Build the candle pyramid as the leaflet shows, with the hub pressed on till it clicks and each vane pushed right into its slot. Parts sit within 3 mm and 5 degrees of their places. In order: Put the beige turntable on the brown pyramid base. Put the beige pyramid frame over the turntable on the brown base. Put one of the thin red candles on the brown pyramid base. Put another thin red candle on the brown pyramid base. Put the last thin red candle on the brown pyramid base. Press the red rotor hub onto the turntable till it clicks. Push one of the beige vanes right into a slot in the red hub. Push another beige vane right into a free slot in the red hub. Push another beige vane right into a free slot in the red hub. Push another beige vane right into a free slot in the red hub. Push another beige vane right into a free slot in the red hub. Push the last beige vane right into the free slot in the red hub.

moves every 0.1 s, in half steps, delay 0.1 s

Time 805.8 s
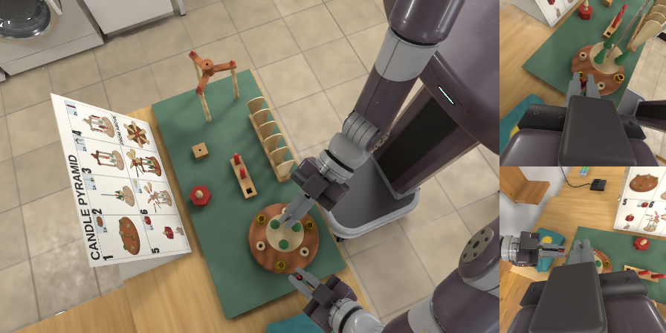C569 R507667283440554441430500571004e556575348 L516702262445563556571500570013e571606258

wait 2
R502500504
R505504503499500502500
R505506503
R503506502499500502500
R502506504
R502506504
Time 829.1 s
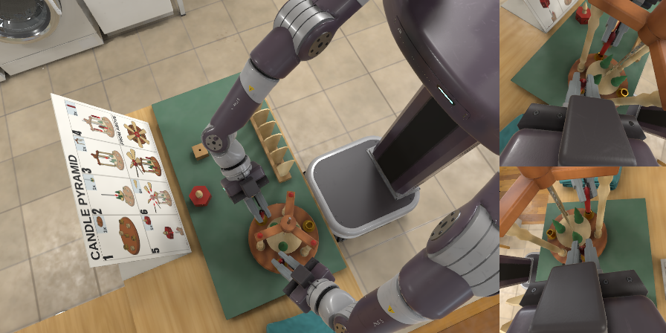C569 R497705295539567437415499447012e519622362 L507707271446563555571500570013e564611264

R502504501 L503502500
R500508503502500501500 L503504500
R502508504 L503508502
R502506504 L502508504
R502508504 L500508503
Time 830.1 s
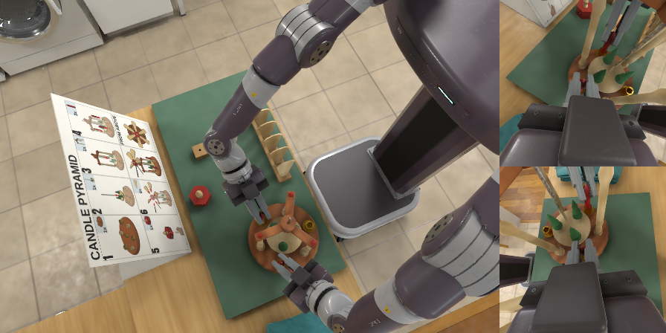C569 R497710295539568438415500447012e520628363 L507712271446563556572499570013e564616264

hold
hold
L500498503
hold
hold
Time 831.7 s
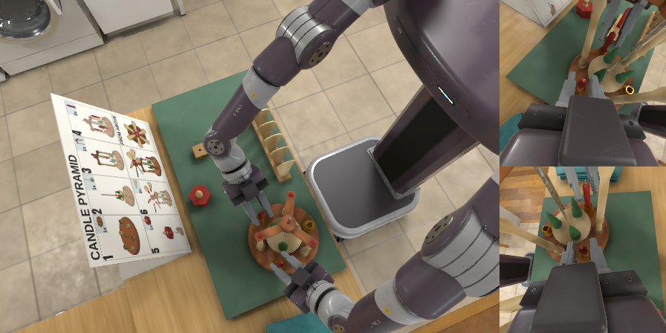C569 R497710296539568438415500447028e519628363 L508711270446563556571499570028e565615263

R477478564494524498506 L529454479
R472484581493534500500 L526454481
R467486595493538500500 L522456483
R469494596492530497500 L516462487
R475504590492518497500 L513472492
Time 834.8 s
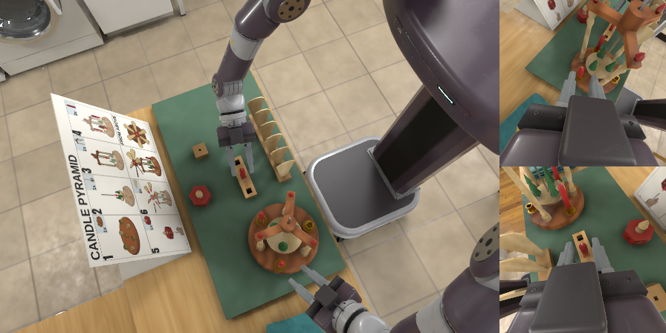C569 R485715326513557419401500484035e510622384 L517697262446563556571499570028e571601258

hold
hold
R502498501500500500465
hold
hold
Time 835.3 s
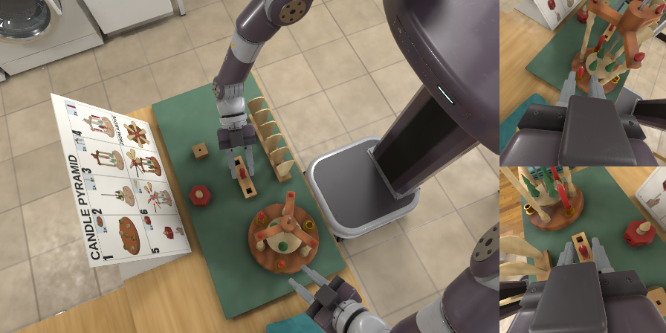C569 R485716325513557419401500484027e511623383 L517697262446563556571499570028e571601258

hold
hold
hold
R502484504
R502466504
R502452501
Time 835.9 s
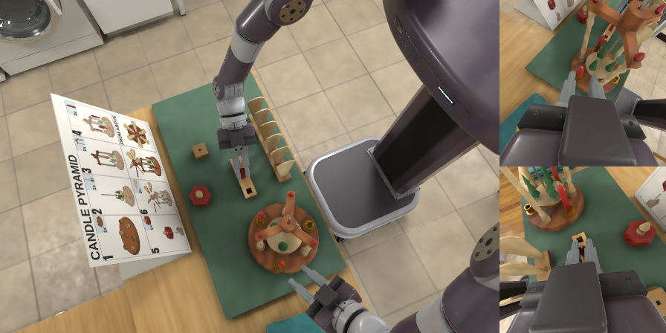C569 R485715325513557419401500485012e510622383 L517697262446563556571499570028e571601258

R504442498
R511438491500498500500
R519438479502498501500
R541444466503500500500
R563450459504506498500
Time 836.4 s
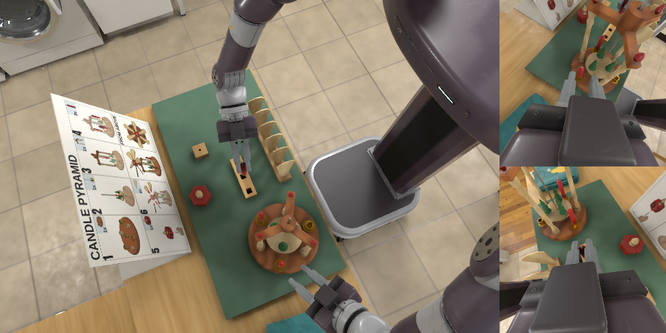C569 R487700323512558419401499485012e511606381 L517697262446563556572499570028e571601258

R581466465503516495500
R593486473501528491500
R595502477500540490500
R591514476500548490500
R579524468499556494500
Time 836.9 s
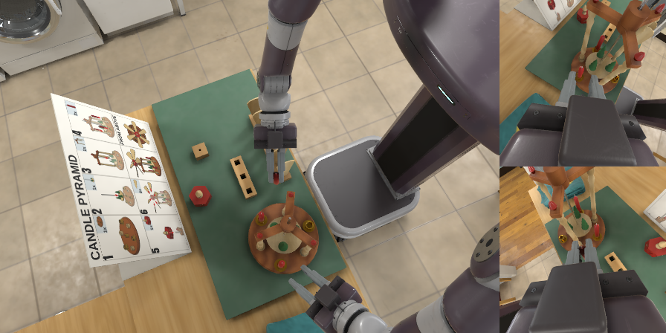C569 R508693313498559420400505506012e523592369 L517697262446563556572499570028e571601258

R566528459500560500500
R550528447501558506500
R536524439500552510500
R522518442500542510500
R510514448501534508500
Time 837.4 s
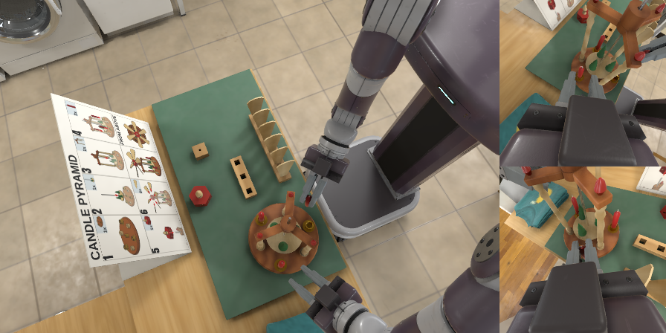C569 R524701299459559430416505554012e552598347 L517697261446563556571499570028e571601258

R503514461501526506500
R501514474499520504500
R499506487498512503500
R501500496
hold
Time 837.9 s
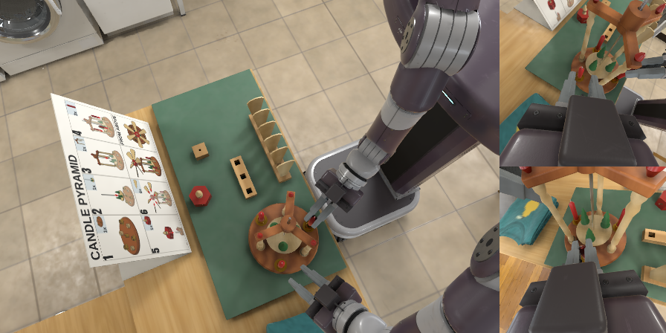C569 R525705290442556442430501571012e564605339 L517697262446563556571499570028e571601258

R500498503500500500500
R500498503
hold
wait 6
R499502502
R498506503501500498500
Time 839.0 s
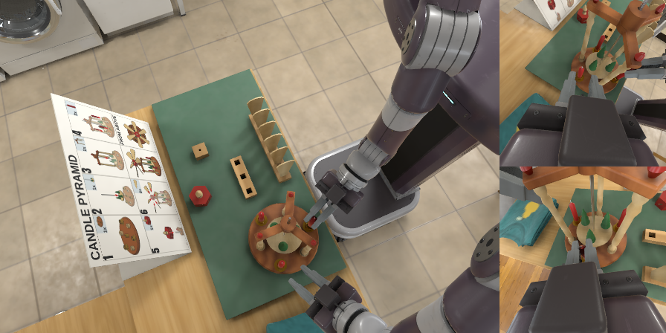C569 R525705289441556442430501571012e564605339 L517697262446563556571499570028e571601258

R499506504
R500506503
R502508501
R502508501
R500508503
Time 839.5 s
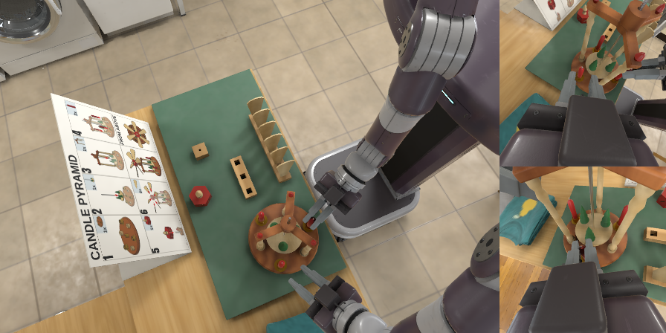C569 R525707289442557442430501572012e564607339 L517697262446563556571499570028e571601258

R500510503
R500510503
R500508503
hold
hold
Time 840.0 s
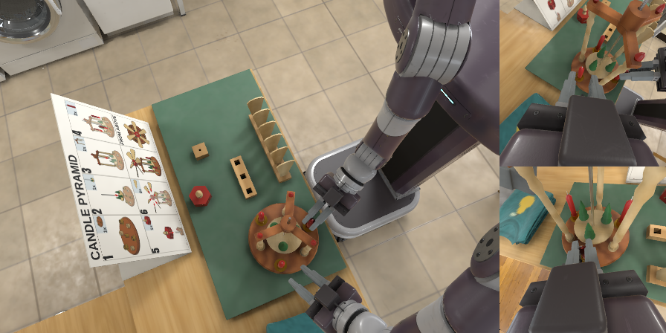C569 R525710289442557442430501571012e564610339 L517697262446563556571499570028e571601258

R502500504500500500516
hold
R502498501
hold
hold
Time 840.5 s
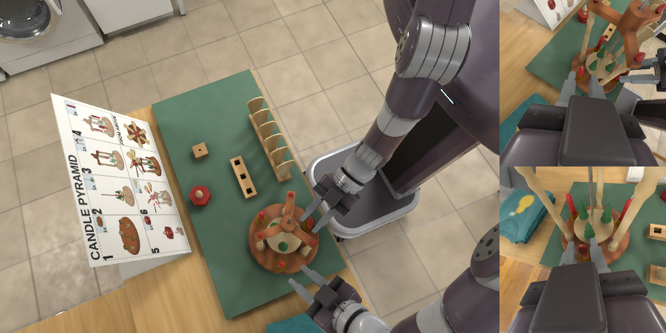C569 R525711289442557442430501571028e564610339 L517697262446563556571499570028e571601258

hold
R513484516 L503478507498502499504
R524470532500498500505 L503458510498502499510
R511466547499492502500 L507440515498502499500
R488468555498488503509 L507428517500504500505
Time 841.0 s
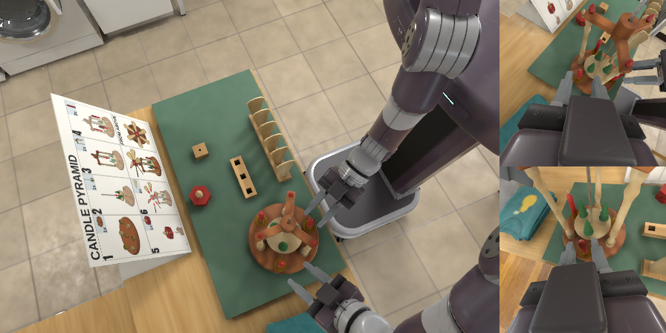C569 R528707293443557441429501570033e565607339 L517691263447564556572500569038e571596259

R463470562499486502500 L507418522500504500500
R445470564500484500500 L508410527501504498500
R430468558500484500500 L508406530501504498500
R423468551501484498500 L508406533500504500500
R418472540501484498500 L511412533500504500500
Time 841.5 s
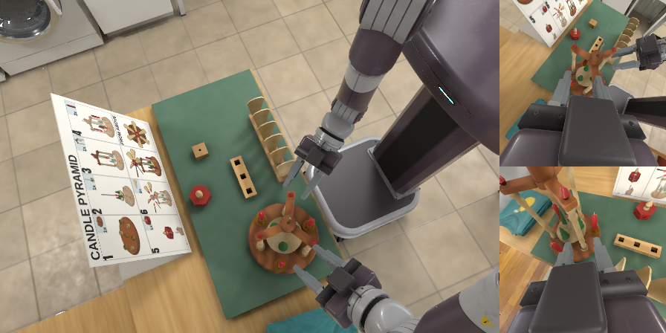C569 R514698309451557434420500560040e548598350 L519668268449565556574500568043e574575265

R412474531502484497500 L511420530
R406478522502484497500 L508430523501504498500
R404486515501486496500 L506442519
R403494509501486496500 L504456515
R404502508502488497500 L504466512502504501500
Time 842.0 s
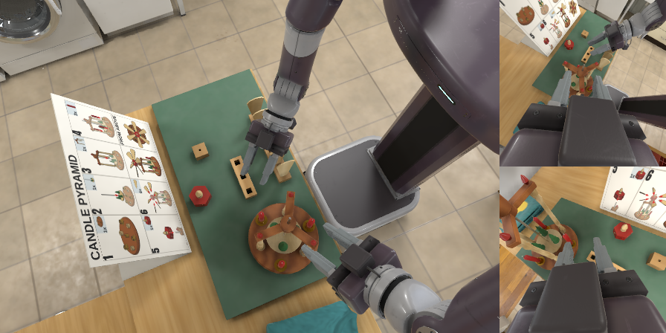C569 R486693316464559428411502546040e524593369 L521649275450565557575499566043e580557275

R407516507501490498500 L503480510
R409530507497494500500
R422542513496498502500 L502498501500500500500
R436550518495502504500
R456550520494504505500
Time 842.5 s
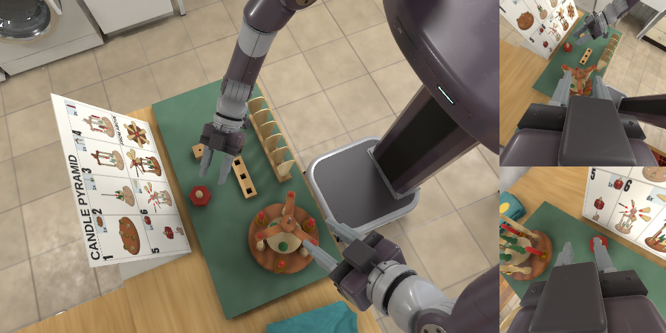C569 R464701318468559425409502541040e514605375 L521646275451565558576499565043e580556276

R472548519494504508500
R484538513495502507500
R494528505495498504500
R500514500
R501502498499500502500
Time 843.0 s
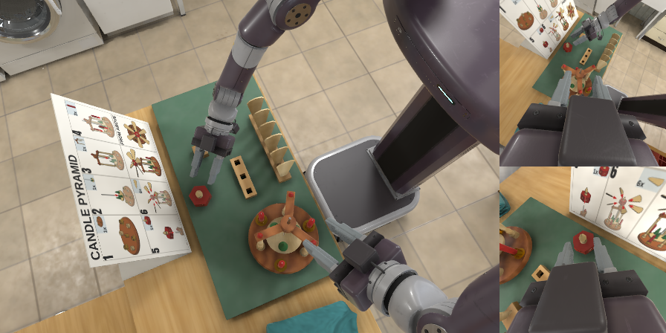C569 R457712322466554423409500541040e512622380 L521646275451565558576499565043e580556276

R503498500
hold
hold
R498506489499500502500
R495516477
R494520471
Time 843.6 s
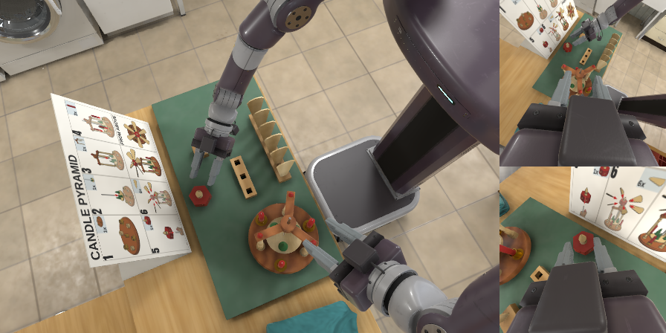C569 R457713321465553423409500541040e513625380 L521646275451565558576499565043e580556276

R492518470
R490516473
R492514480 L502498504
R496508488
R499502494
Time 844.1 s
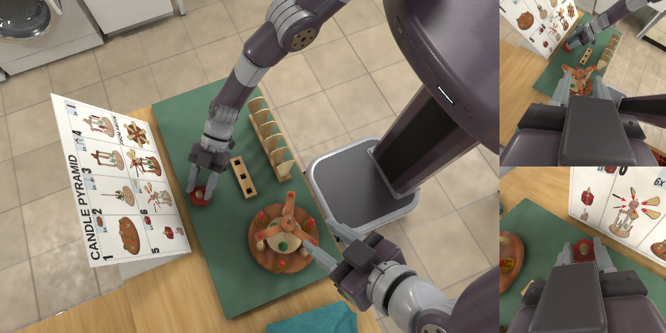C569 R454719313466553423409500540040e516636377 L521646275451565558576499565043e580556276

hold
hold
R502498501499500502460
hold
R502498501500500500500
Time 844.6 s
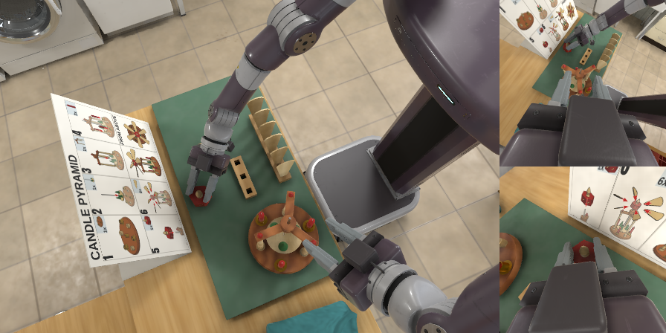C569 R454719312465553423409499541036e516637376 L521646275451565558576499565043e580556276

R503498502
hold
hold
R503484502
R504468501
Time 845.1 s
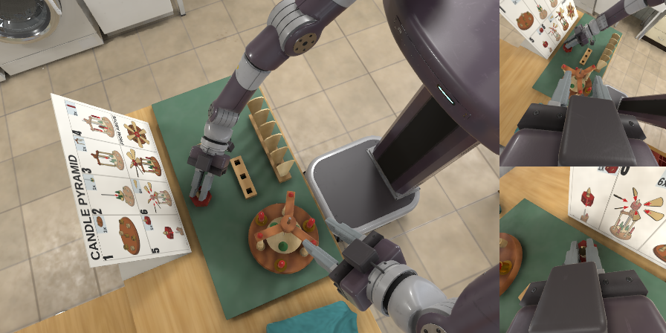C569 R454719312465553423409499541016e516637376 L521646275451565558576499565043e580556276

R515450493500502500500
R532442486
R547432479500502500500
R557424474500502500500
R561420472500502500500
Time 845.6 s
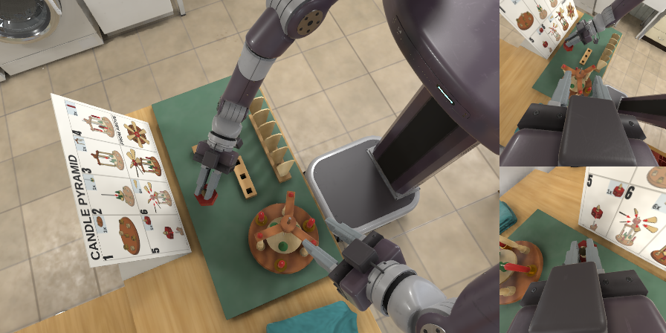C569 R461705308463553424410499543016e516619372 L521646275451565558576499565043e580556276

R561418472498502499500
R560418471498502499500
R558418473
R558416473498500499500
R558414473498502499500
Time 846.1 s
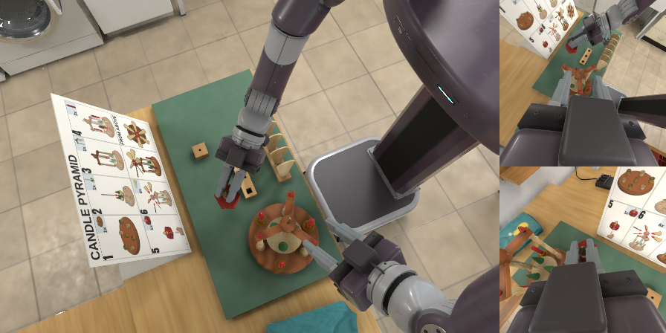C569 R477683301461553424411500546016e525594365 L521646275451565558576499565043e580556276

R558414473
R557416474498502499500
R558418473
R561420472498502499500
R564430469500502500500
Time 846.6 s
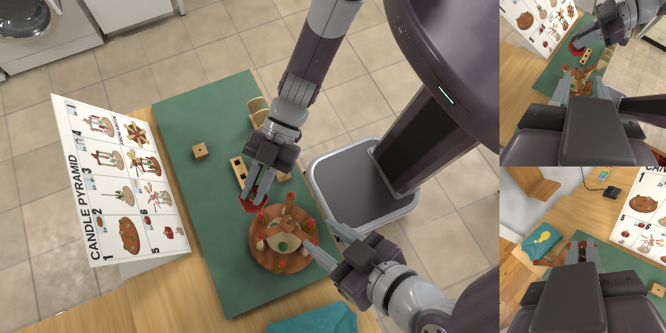C569 R492661293459552425412501548016e539573362 L521646275451565558576499565043e580556276

R562444468500502500500
R556466469500502500500
R551488473500502500500
R537506479500504500500
R523514489
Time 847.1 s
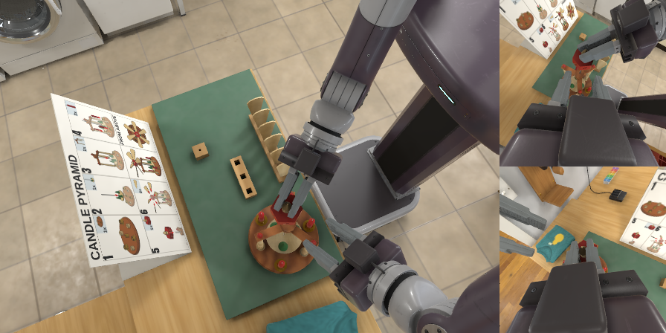C569 R507652285457552426414501550016e552563360 L522646275451565558576499565043e580556276

R511510495
hold
hold
hold
hold
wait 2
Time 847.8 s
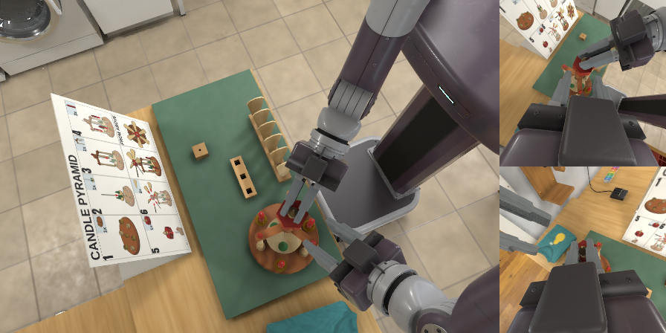C569 R509654283457552427414501551016e553565358 L521646275451565558576499565043e580556276

hold
R500500503
R499504502499502502500
R498506503
R500508503
R500508503
R500508503
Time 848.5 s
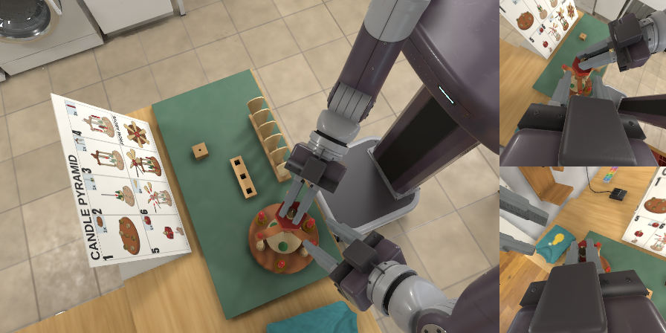C569 R509656283456552427414500552016e553567357 L521646275451565558576499565043e580556276

R502508504
R502510504
R500510503
R500508503
R502506504
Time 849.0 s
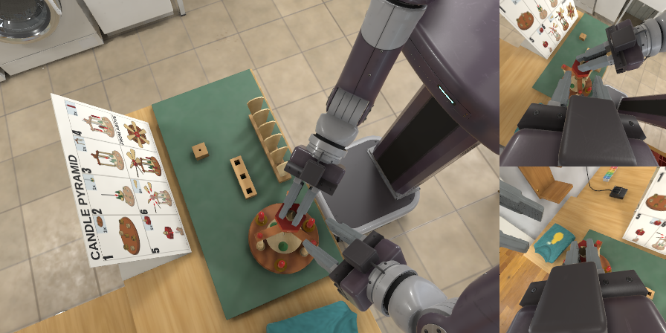C569 R509658283456552427414500552016e552569356 L521646275451565558576499565043e580556276

hold
hold
hold
R500502503500500500518
hold
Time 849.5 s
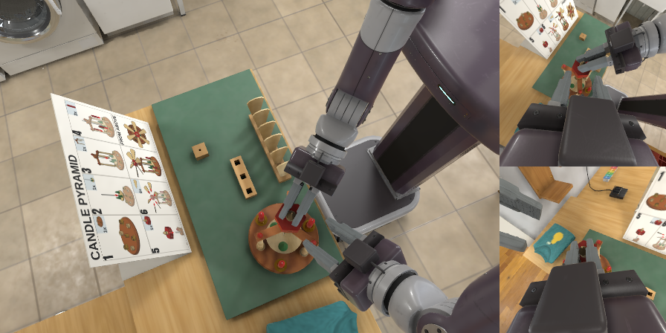C569 R509659283456551427414500552016e552570355 L522646275451565558576499565043e580556276

hold
hold
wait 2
R512488521
R523480541503500500496
R526488550500510500500
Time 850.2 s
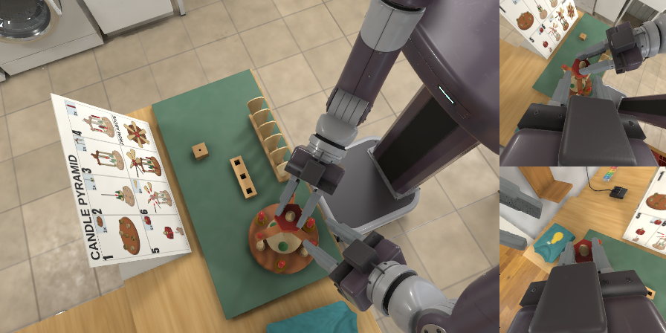C569 R510659284456552427414500552034e553569356 L521646275451565558576499565043e580556276

R527510558500520497493
R525532565500526497500
R524548571501530498500 L499500504
R519558577503532500500 L490512515
R514564581504534498500 L479524529
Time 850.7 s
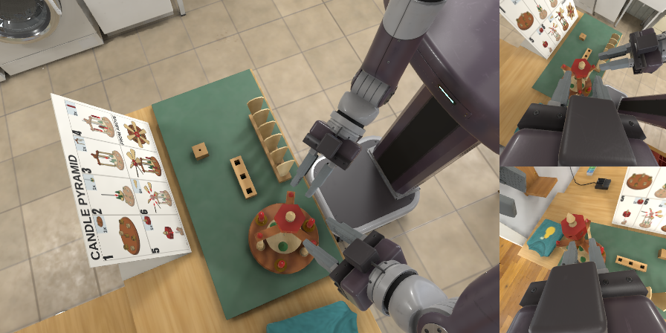C569 R516664300444553436425502566024e559568357 L521646276451565558576499565043e580556276

R508566582504534498500 L467530543498498499500
R507570581504534501497 L458532549
R506572575504532501497 L462536544
R507576569506532499500 L471538534502500501500
R508574557504526498500 L484536523
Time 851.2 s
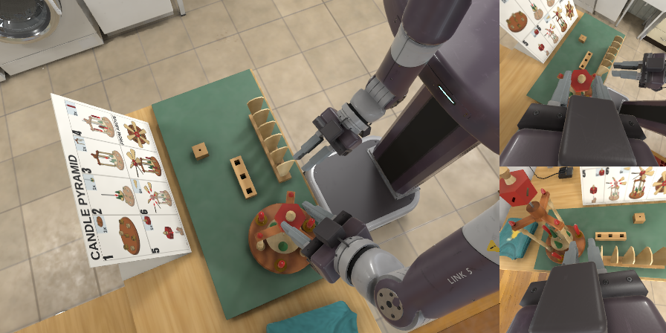C569 R519683320429556457449500586021e563582350 L513655285451566558576499566043e572561279

R509570543502520497500 L494528515499500502500
R506564529500514497500 L500514510
R502554518500508497500 L501502506499500502500
R495540507500502497500
R492528501
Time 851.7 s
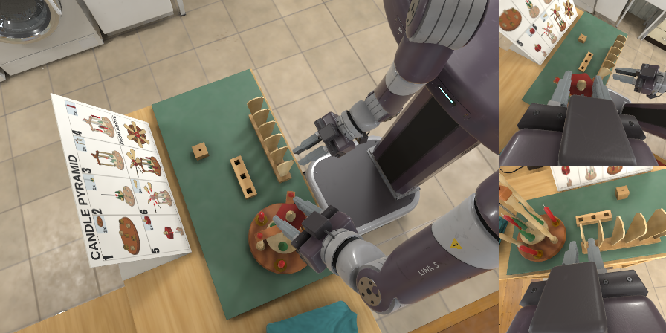C569 R520702330424558471464500593021e564599345 L510662289451565558576499565043e568566279

R493514500
hold
hold
hold
hold
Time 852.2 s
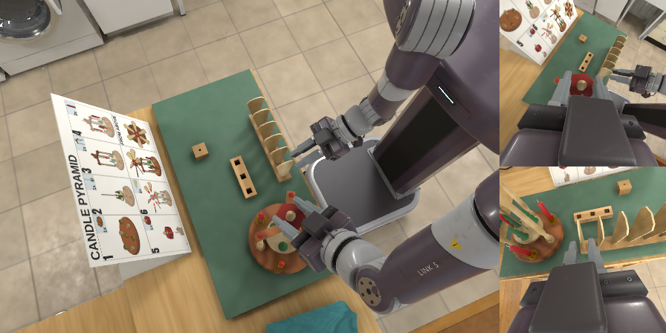C569 R518706330425559470464500593021e563603345 L510662289451565558576499565043e568566279

hold
R489508495498500499500 L502498501
R476518488
R471522489498500499500 L503500502
R473522490 L502500504500502500500
R476520493
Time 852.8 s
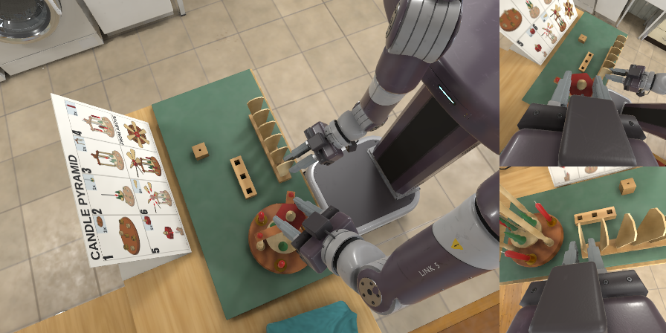C569 R513710327425559470464502593021e558608346 L510662289451565558576499565043e568566279

R482514494 L500498503
R490508497
R496504499
hold
hold
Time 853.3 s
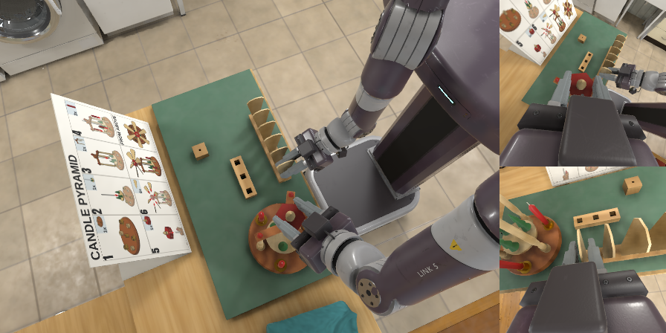C569 R509713326425559470464502593021e555610346 L510662289451565558576499565043e568566279

R500498503500500500479 L502498504500500500460
L502498504500500500460
L500498503500500500460
hold
hold
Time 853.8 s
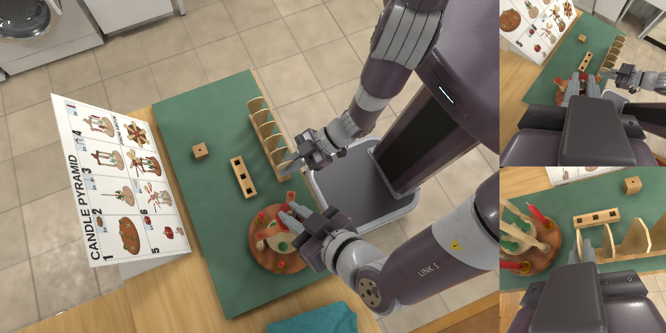C569 R509713326425559470464501593006e555610346 L510662289451565558576499565017e568566279

hold
R502484501
R502470501
R499456502
R502448501500496503500
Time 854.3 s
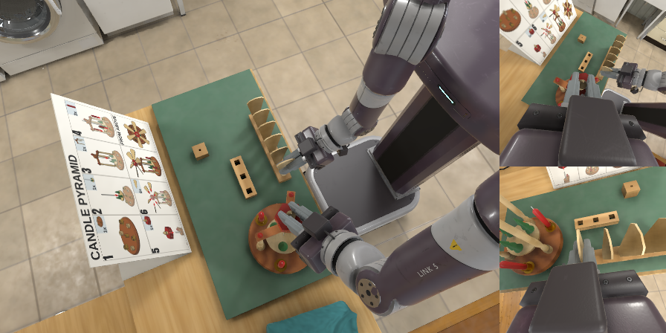C569 R509709326425559470464501593006e555607347 L510662289451565559576499565016e568566279

R510442493512484511500
R519436479524468522500
R530430468534456529500
R539426459540448531500
R540430457542442530500
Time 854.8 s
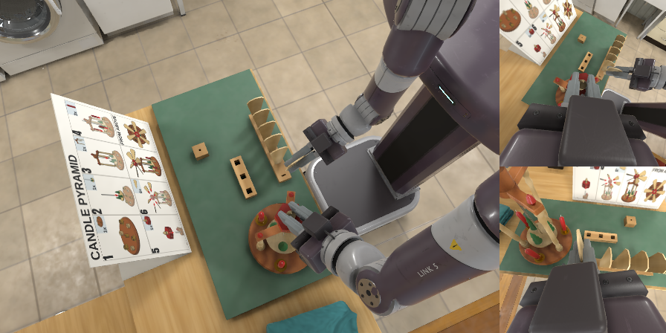C569 R516690319426553460439472574006e561590346 L510662289451565559576499565016e568566279

R537438458543440533500
R535448461541440536500
R532456462537440538500
R527462465534440541500
R525468469532440542500
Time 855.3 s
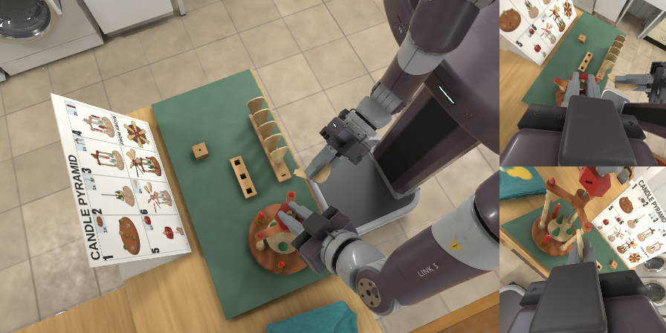C569 R524677309435549442429433523006e564581347 L510662289451565559576499565016e568566279

R524472470529440545500
R522476472526442546500
R521478471524442546500
R520480472524442546500
R519482474522442545500
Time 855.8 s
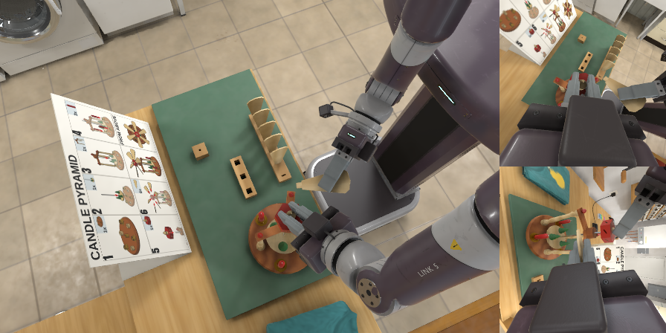C569 R530670299454542422473410467006e560577350 L510662289451565559576499565016e568566279

R515486476520446541500
R511488481518454537500
R508490486514464532500
R502492487511472523500
R498494489508480516500
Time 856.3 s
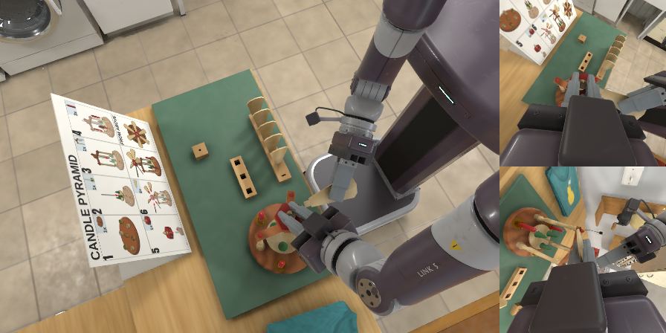C569 R533667294471543414517414451006e555575353 L510662289451565559576499565016e568566279

R498496496504488508500
hold
hold
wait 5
R499498502
R496500502500502503500
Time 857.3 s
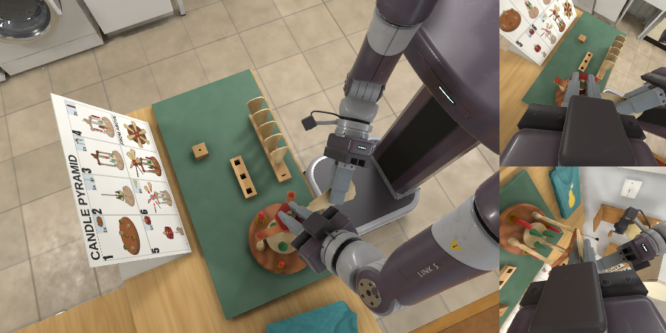C569 R532667293476544414525417450006e553574354 L510662289451565559576499565016e568566279

R494500501
R494498501
R496498499
R497498500
R494498501
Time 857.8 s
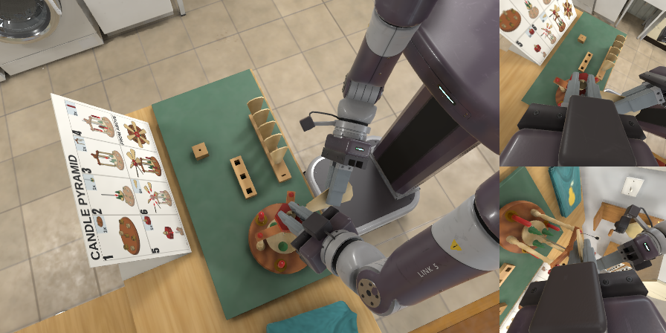C569 R531667292474544414526417450006e553574354 L510662289451565559576499565016e568566279

R493498500
R491498499
R492498497
R492498497
R494498498
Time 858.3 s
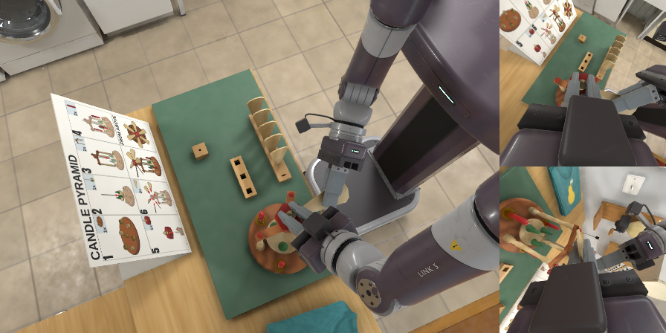C569 R528667291474544414526417450006e551575354 L510662289451565559576499565016e568566279

hold
hold
hold
R500498503500500500514 L502498504500500500518
hold
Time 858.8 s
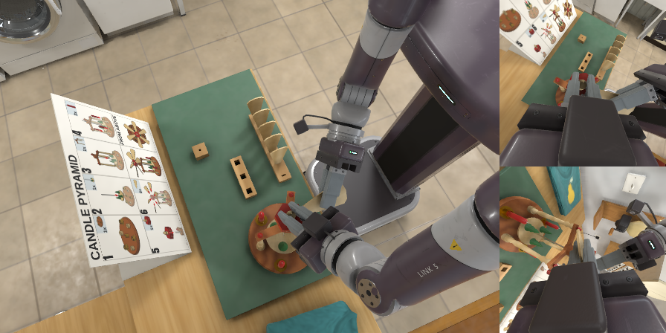C569 R528667291474544414526417450006e551575354 L510662289451565559576499565034e568566279

R500498503
hold
hold
hold
hold
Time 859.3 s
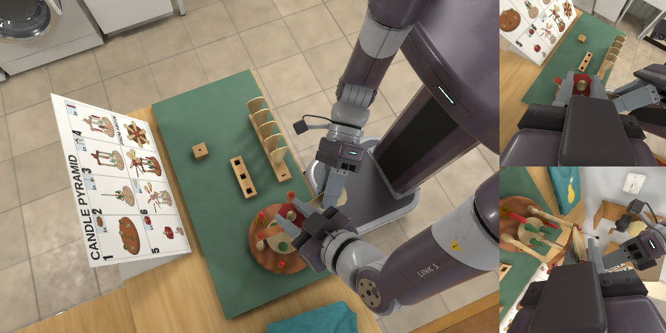C569 R528667291474544414526417450020e551574354 L510662289451565559576499565034e568566279

hold
R504490515 L500498503500492500500
R509482529 L499498502499484502500
R513476544 L500498503499476502500
R514474549500502497500 L500498503500468500500
R508478545490516486500 L500498500500466500500
